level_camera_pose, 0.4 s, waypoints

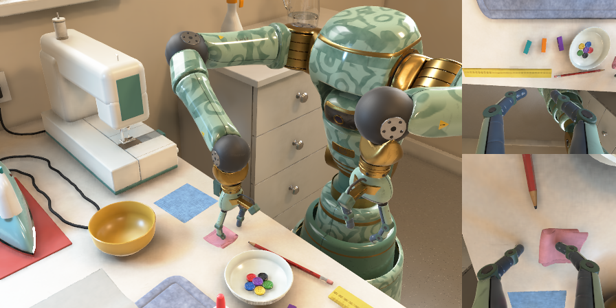R -1 584 665, 0 100 0, -66 0 -75, 35, tips 0 -22 96, 0 24 97. L 176 406 460, 0 100 0, -67 0 74, 26, tips 0 18 97, 0 -19 97. Camera 597, 0 53 85, 100 0 0
R500646416500600500434500425035t500500500i500500500 L544602365500600500433500574026t500500500i500500500

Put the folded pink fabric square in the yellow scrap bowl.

R499640416500600500434500425025t500504500i500494500
